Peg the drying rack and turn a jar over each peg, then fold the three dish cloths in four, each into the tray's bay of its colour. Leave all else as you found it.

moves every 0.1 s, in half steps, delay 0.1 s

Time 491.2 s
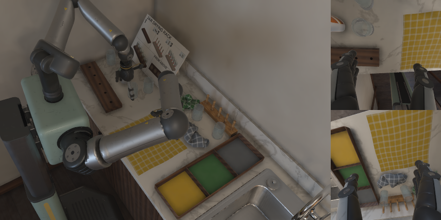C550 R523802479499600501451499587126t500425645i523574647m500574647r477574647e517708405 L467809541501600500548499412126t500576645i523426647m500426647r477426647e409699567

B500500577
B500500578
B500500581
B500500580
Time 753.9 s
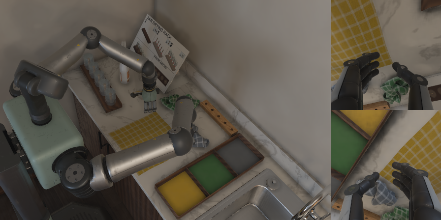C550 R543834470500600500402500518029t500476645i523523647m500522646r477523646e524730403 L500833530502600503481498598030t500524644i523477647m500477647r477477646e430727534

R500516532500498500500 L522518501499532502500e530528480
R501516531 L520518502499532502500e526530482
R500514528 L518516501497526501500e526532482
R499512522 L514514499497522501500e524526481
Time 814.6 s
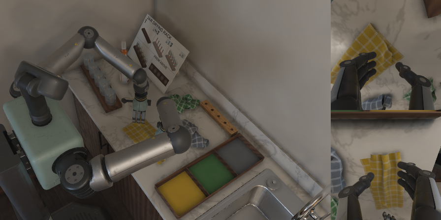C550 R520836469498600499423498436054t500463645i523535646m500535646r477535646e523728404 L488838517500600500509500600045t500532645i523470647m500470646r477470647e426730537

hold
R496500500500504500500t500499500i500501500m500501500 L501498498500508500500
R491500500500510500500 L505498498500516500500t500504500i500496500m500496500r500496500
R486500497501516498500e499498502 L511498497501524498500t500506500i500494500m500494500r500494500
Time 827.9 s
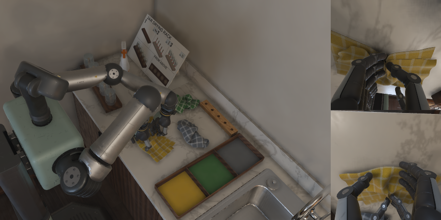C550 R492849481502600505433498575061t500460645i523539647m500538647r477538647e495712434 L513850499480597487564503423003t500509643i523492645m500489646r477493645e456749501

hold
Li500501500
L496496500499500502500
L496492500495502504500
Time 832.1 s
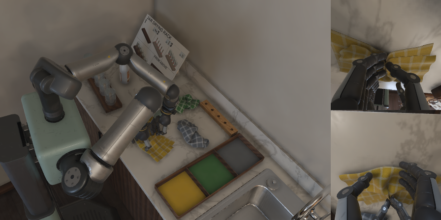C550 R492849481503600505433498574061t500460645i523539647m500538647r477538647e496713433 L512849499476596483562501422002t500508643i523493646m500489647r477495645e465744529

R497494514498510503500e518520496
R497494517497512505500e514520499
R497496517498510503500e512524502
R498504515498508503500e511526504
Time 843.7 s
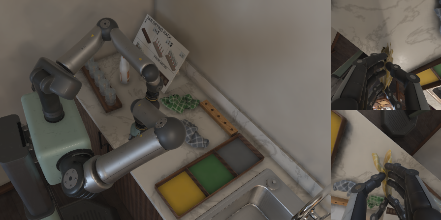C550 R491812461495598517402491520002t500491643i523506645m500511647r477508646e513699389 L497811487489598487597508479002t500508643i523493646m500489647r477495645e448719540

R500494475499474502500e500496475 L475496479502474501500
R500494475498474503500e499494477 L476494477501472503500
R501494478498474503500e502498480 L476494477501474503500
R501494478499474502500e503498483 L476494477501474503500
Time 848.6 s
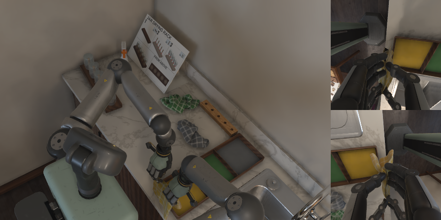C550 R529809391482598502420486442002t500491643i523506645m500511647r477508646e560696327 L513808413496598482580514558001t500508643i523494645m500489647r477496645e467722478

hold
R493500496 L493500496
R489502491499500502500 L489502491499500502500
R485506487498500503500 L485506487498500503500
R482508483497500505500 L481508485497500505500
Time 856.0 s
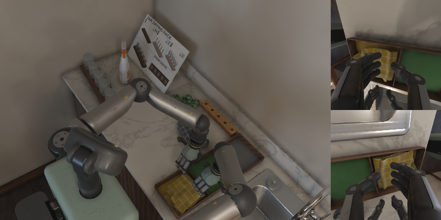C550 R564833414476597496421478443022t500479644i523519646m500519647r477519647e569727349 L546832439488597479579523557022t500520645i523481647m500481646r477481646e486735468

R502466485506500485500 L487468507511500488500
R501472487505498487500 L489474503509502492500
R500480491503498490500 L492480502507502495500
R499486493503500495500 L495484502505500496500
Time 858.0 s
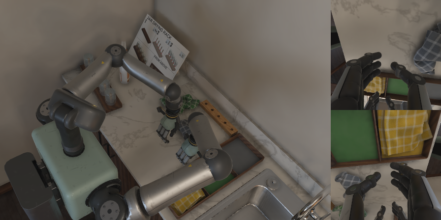C550 R545824449490599502419493442022t500479644i523519646m500519647r477519647e550719379 L523823479498600491581507558022t500520645i523481647m500481646r477481646e458728511

B508559500
B507554500
B506545500
B505537500
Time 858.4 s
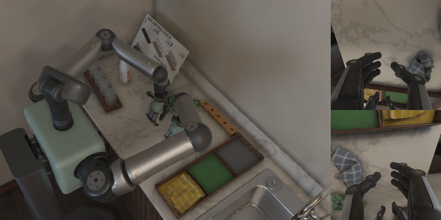C550 R532824473490599502419493442022t500479644i523519646m500519647r477519647e537719402 L510824503498600490581507559022t500520645i523481647m500481646r477481646e445728534

B504526500
B502515500
hold
hold
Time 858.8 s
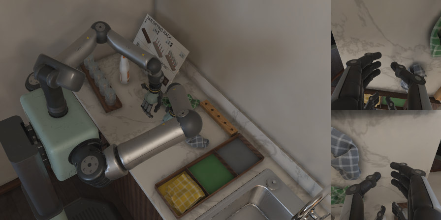C550 R526824484490599502419493442022t500479644i523519646m500519647r477519647e531719413 L504824514498599490581507559022t500520645i523481647m500481646r477481646e440728545

hold
hold
hold
hold
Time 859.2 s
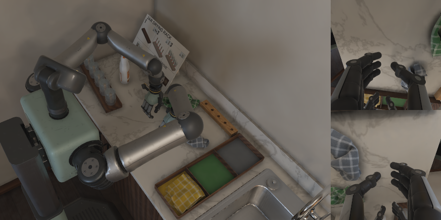C550 R527824482490599502419493442022t500479644i523519646m500519647r477519647e531719413 L505823513498600491581507559022t500520645i523481647m500481646r477481646e439728545

hold
hold
hold
R494494485502500501500t500497500i500503500m500503500r500503500 L502502505503502495500t500503500i500498500m500497500r500498500
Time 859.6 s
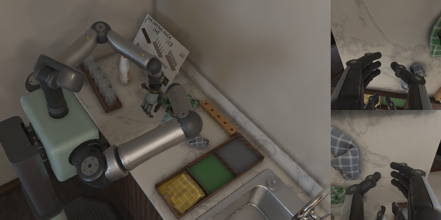C550 R527824483490599502419493441022t500479644i523519646m500519647r477519647e531719413 L504824514498600490581507559022t500520645i523481647m500481646r477481646e439728545

R490490474504500500500t500494500i500507500m500506500r500507500 L506506515506506490500t500506500i500494500m500494500r500494500
R486484460506500501500t500491500i500510500m500509500r500510500 L510510524510508487500t500507500i500493500m500493500r500493500
R485482450506500501500t500491500i500510500m500509500r500509500 L513512530513510482500r500495500
R483480445508500502500 L516514532514510480500
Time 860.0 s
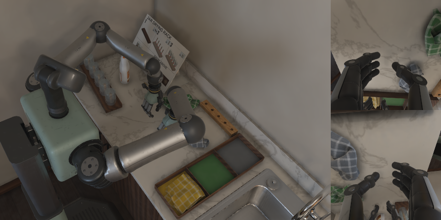C550 R525823478489599505419494441032t500475645i523524647m500524647r477524647e533718406 L506825517504600495583499556030t500525645i523477647m500477646r477477647e438728546

R481480444508500502500i500503500 L515516534514510480500
R481480444507500504500 L515516534512512479500
R482480446507500504500 L515516534513512477500
R482480446506500501500 L515516534514510478500
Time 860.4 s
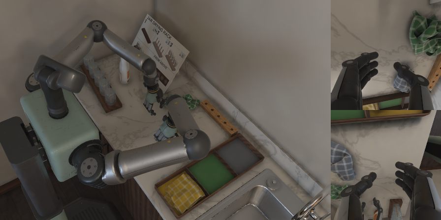C550 R522818466488599511419496441044t500469645i523530647m500530647r477530647e536717390 L511829525519598504586482548036t500528645i523474647m500474646r477474647e434730550

R482478446506500501500e495496431 L515516534514510480500
R483480445508500502500e492498429 L514516533512512479500
R482480446507500504500 L514516533512512479500
R483482453505500503500 L513514530511510481500
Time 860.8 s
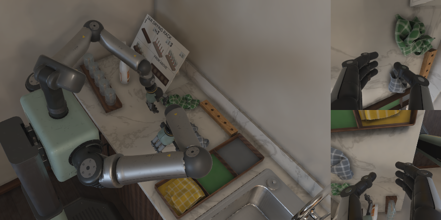C550 R519814455487598517419499441044t500468645i523530647m500530647r477530647e535717373 L515832533534593511585464538036t500528645i523474647m500474646r477474647e429733554

R487486463503500502500 L511512525509508484500
R491490472503500502500 L508508518507506488500
R493492480 L504504514505504491500
R495496488 L501502507
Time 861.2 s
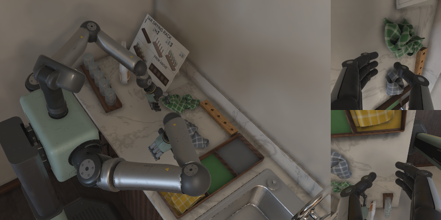C550 R516811446485597521419500441044t500468645i523530647m500530647r477530647e533719359 L518835539546587516582451529036t500528645i523474647m500474646r477474647e424737557

R496498495500500500500 L497500501501500498500
hold
R497498501
L498498499
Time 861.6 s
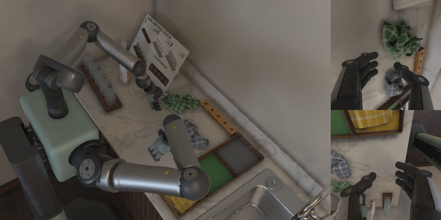C550 R516811445485597521419500441044t500468645i523530647m500530647r477530647e533719358 L518836540547587516582450528036t500528645i523474647m500474646r477474647e424737557

hold
L500498500498496499500t500497500i500503500m500503500r500503500
L503496502496490500500t500495499m500502500r500502500
L506496506492484498500t500498500i500502500m500501500r500501500
L511494509488478498500t500498500i500501500m500501500r500501500e510500494
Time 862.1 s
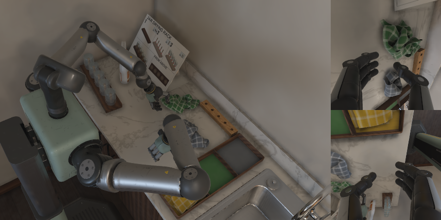C550 R515811445485597521419500441044t500468645i523530647m500530647r477530647e533719359 L519835540547587516581450532033t500526645i523476647m500476646r477476647e425737557

L512494511487472499500m500501500r500501500e513504493
L512492511487472499500e512508495
L514494512486472497500e512508495
L514492512486470497500
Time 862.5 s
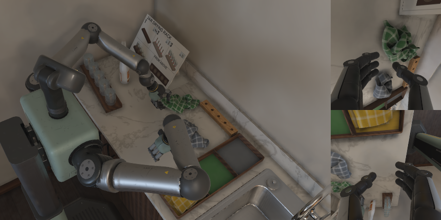C550 R516811445485597521419500441044t500468645i523530647m500530647r477530647e533719359 L521834542545588517572453551030t500524645i523477647m500476646r477477646e426738556

L513492510486472497500t500501500
L513492510486472497500
L512494511485472498500
L512494511487472499500
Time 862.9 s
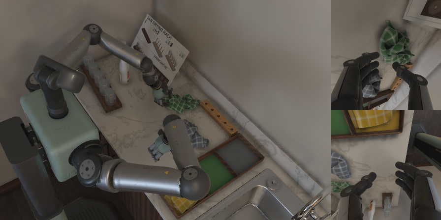C550 R515811445484597521419500441044t500468645i523530647m500530647r477530647e533719359 L525833545544589516557459571031t500524645i523477647m500477646r477477646e428740555

L514494512486470497500
L515492511486472497500
L512494511485472498500
L512492511486472497500
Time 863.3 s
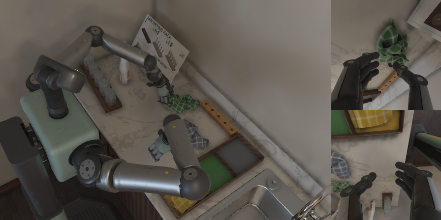C550 R516811445484597521419500441044t500468645i523530647m500530647r477530647e533719359 L528832548541590516540467586031t500525645i523477647m500477646r477477646e430742555

L512492511486470497500
L514492512485470498500
L514496512487472499500
L514498512488472498500
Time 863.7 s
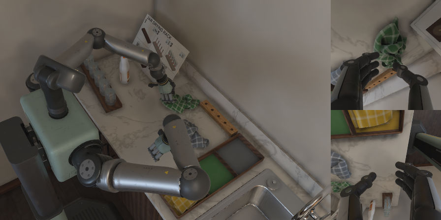C550 R515811445485597521419500441044t500468645i523530647m500530647r477530647e533719358 L531831551540591514519477595031t500525645i523477647m500477646r477477646e432744553

L515500511486472497500
L514502512486472497500
L514506512486472497500
L516508512486470497500
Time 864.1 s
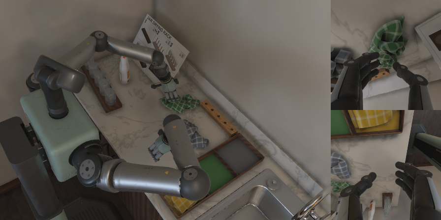C550 R516811445484597521419500441044t500468645i523530647m500530647r477530647e533719358 L535832553538591513498487599031t500525645i523477647m500477646r477477646e435746552

L515508513485472498500
L515508513485472498500
L516508512486472497500
L515510513488472498500
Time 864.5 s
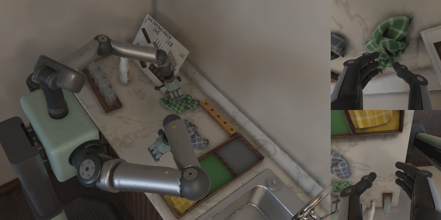C550 R516811445485597521419500441044t500468645i523530647m500530647r477530647e533719358 L539834557537592510473501596031t500525645i523477647m500477646r477477646e440751549

L515506513488472498500
L515508511486472497500
L515508511486474497500
L512506511489478499500
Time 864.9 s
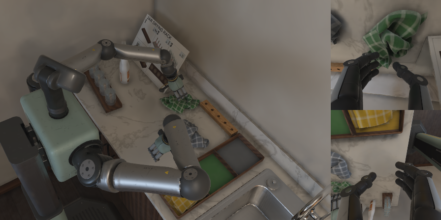C550 R516811445485597521419500441044t500468645i523530647m500530647r477530647e533719358 L543836559537592508455510589031t500525645i523477647m500477646r477477646e443754546

L508504507492482498500
L504502505495486497500
L501500503497492498500
hold
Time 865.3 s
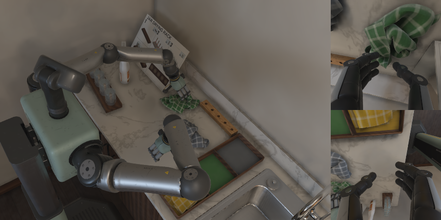C550 R516811445484597521419500441044t500468645i523530647m500530647r477530647e533719358 L545838561537592507443517581031t500525645i523477647m500477646r477477646e446756543

L497498501
L497498501500500500500
hold
hold
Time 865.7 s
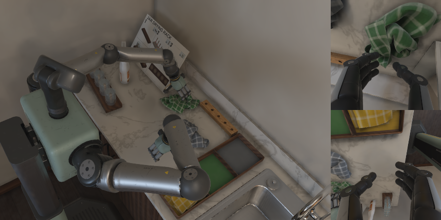C550 R516811445484597521419500441044t500468645i523530647m500530647r477530647e533719358 L546838561537592507443517580031t500525645i523477647m500477646r477477646e447756542

L497502501
L500508504
L502516505
L503520506
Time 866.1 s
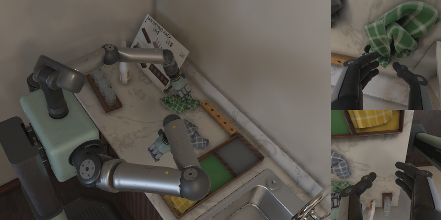C550 R515811445484597521419500441044t500468645i523530647m500530647r477530647e533719358 L546839562537593507443517580031t500525645i523477647m500477646r477477646e448757541

L506522506
L507522504
L503518502
L502516501
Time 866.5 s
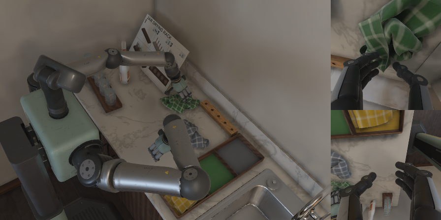C550 R516811445484597521419500441044t500468645i523530647m500530647r477530647e533719358 L548844563537593507443517580031t500525645i523477647m500477646r477477646e451760538

L501510498
L498506499
L498502499
hold
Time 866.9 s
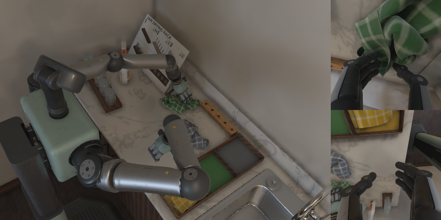C550 R516811445484597521419500441044t500468645i523530647m500530647r477530647e533719358 L549847564537593507443517580031t500525645i523477647m500477646r477477646e453762535

hold
L494498499
hold
L494498499
Lt500497500i500504500m500503500r500503500
Lt500495500i500505500m500504500r500505500
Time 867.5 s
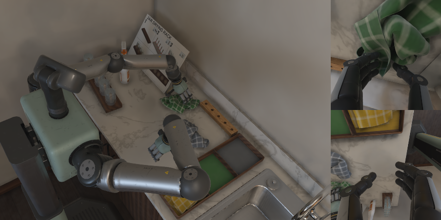C550 R516811445484597521419500441044t500468645i523530647m500530647r477530647e533719358 L549847564537593507443517580031t500525645i523477647m500477646r477477646e454762534

Li500505500m500504500
Lt500495500i500505500m500504500r500505500
Lt500495500i500505500m500504500r500505500
Lt500495500i500505500m500504500r500505500
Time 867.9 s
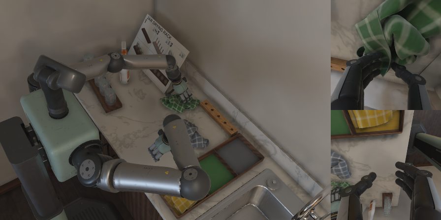C550 R516811445484597521419500441044t500468645i523530647m500530647r477530647e533719358 L549847564537593507443517580021t500520645i523482647m500481646r477482646e454762534

Lt500495500i500505500m500504500r500505500
Lt500495500i500505500m500504500r500505500
Lt500495500i500505500m500504500r500505500
Lt500495500i500506500m500504500r500505500
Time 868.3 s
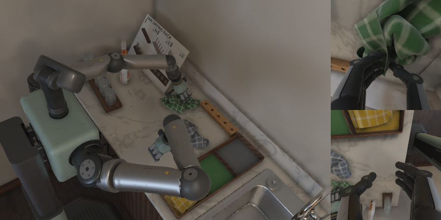C550 R516811445484597521419500441044t500468645i523530647m500530647r477530647e533719358 L549847564537593507443517580011t500515645i523488647m500486646r477488647e454762534

Lt500495500i500506500m500505500r500505500
Lt500495500i500506500r500505500
Lt500495500i500506500m500505500r500505500
Lt500495500i500506500m500505500r500505500
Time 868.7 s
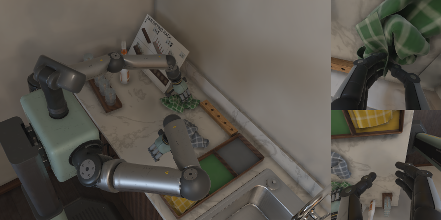C550 R516811445484597521419500441044t500468645i523530647m500530647r477530647e533719358 L549847564537593507443517580003t500510645i523493647m500490646r477493647e454762534

Lt500495500m500505500r500505500
Lt500494499m500506499r500505499
Lt500497499i500502499m500507499r500503500
Lt500494497i500503498m500505498r500502499
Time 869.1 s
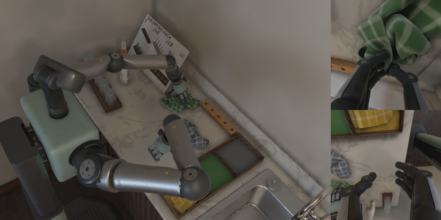C550 R516811445484597521419500441044t500468645i523530647m500530647r477530647e533719358 L549847564537593507443517580000t500508646i523498647m500491648r477498647e454762534

Lt500490496i500505498m500507497r500503499
Lt500486493i500506497m500509496r500505497
hold
hold
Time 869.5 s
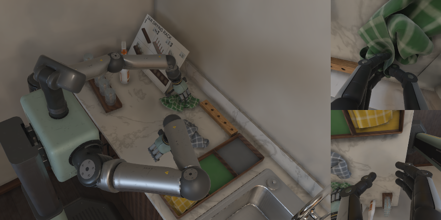C550 R516811445484597521419500441044t500468645i523530647m500530647r477530647e533719358 L549847564537593507443517580000t500507646i523502646m500490648r477501646e454762534

hold
Lr500501500
hold
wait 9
L492498498
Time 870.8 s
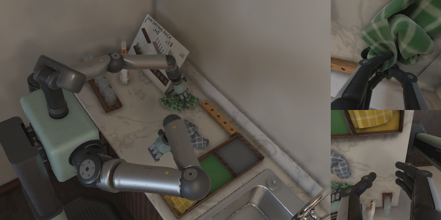C550 R516811445484597521419500441044t500468645i523530647m500530647r477530647e533719358 L549847564537593507443517580000t500506645i523504645m500490648r477504644e454762534

hold
hold
hold
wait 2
L491490495
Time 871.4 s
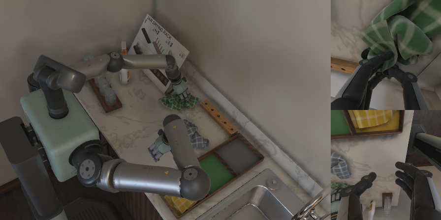C550 R516811445484597521419500441044t500468645i523530647m500530647r477530647e533719358 L549847564537593507443517580000t500506645i523504645m500490648r477504644e453762535

L488480493
L485468494
L484460488e486474520
L481452485500498500500
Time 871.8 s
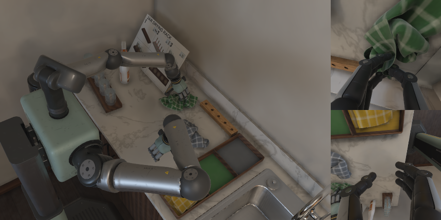C550 R516811445484597521419500441044t500468645i523530647m500530647r477530647e533719358 L548843563537592507443517580000t500505645i523504644m500490648r477504644e450760539

L479444481
L476442477499496502500
L475442475499494502500
L474444474501492503500
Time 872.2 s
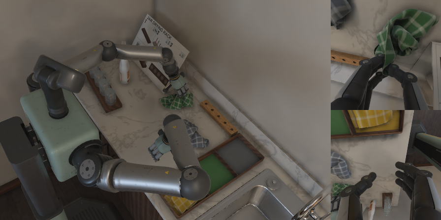C550 R516811445484597521419500441044t500468645i523530647m500530647r477530647e533719358 L544832559537593508441517579000t500505645i523504644m500490648r477504644e444753545

L473446471501490503500
L472450468500488504500
L472450468500486504500
L471452465500486504500e503462495
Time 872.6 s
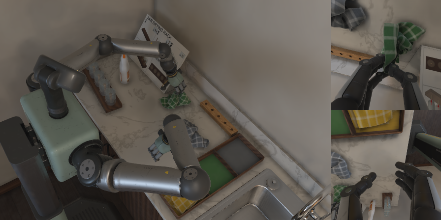C550 R515811445484597521419500441044t500468645i523530647m500530647r477530647e533719358 L539821552535593511435515574000t500505645i523504644m500490648r477504644e441747548

L470452463500484504500e502450492
L470454463500482504500e505446487
L470456460500482504500e504442484
L468458459499482506500e501442482
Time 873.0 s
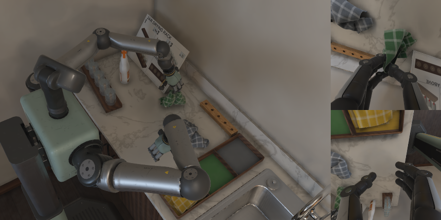C550 R516811445484597521419500441044t500468645i523530647m500530647r477530647e533719358 L533810545530594515426514566000t500504644i523505644m500489649r477504644e440737547

L465460460497482505500e502442480
L463464459495482504500e496444482
L463468456496482503500e495446481
L462470453496480503500e494446478
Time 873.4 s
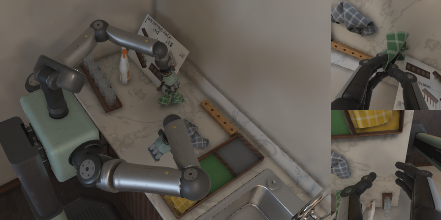C550 R516811445484597521419500441044t500468645i523530647m500530647r477530647e533719359 L526802535525595517417512555000t500504644i523505644m500489649r477504644e439724544

L462472453494480503500e495448476
L462476453492480502500e491452479
L462478453493480501500e488452477
L462478453493480501500e489458478
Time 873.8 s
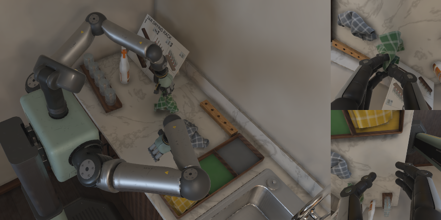C550 R516811445484597521419500441044t500468645i523530647m500530647r477530647e533719359 L519796525522596517410513541000t500504644i523505644m500489649r477504644e436712540

L461478455492480502500e490464481
L463480459492482502500e489466482
L468482464493484501500e491476488
L474486469495486502500
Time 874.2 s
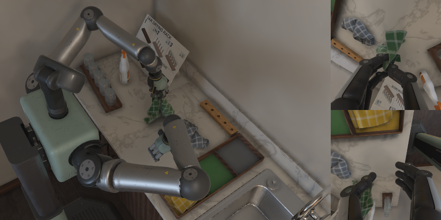C550 R516811445484597521419500441044t500468645i523530647m500530647r477530647e533719359 L511792515519597514405514527000t500504644i523505644m500489649r477504644e433703535

L479488477497490501500
L483490481497492501500
L487492486497494501500
hold
